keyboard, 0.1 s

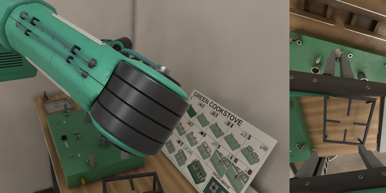R -66 465 658, 0 100 0, 48 0 -88, 90. L -88 508 1137, 0 100 1, 53 1 -85, 11. Base. Camera 717, 1 42 91, 100 -3 0

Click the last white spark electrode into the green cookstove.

L> a3 s20 e1 x11
